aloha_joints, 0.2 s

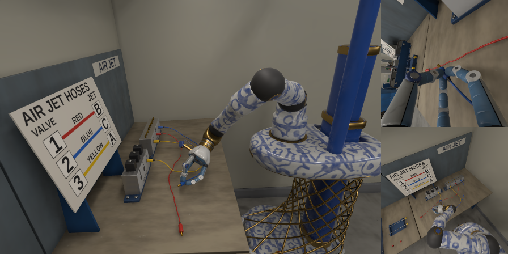R joints -59 64 -53 131 -37 -84 -139, 519 225 59, 54 66 -52, -33 -40 -86, 8, tips 0 -10 143, 12 3 145, -13 4 145. Torso joints 507. Base. Camera 448 884 572, 5 -91 -41, -100 -3 -6
[-1.024, 1.116, -0.927, 2.283, -0.642, -1.465, -2.423, 0.06, 0.000, -0.010, 0.143, 0.012, 0.003, 0.145, -0.013, 0.004, 0.145, 0.507, 0.000, 0.000, 0.000]

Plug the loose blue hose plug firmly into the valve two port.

[-1.052, 1.090, -0.909, 2.293, -0.510, -1.337, -2.372, 0.00, 0.000, -0.009, 0.143, 0.002, 0.002, 0.140, -0.002, 0.002, 0.140, 0.507, 0.000, 0.000, 0.000]
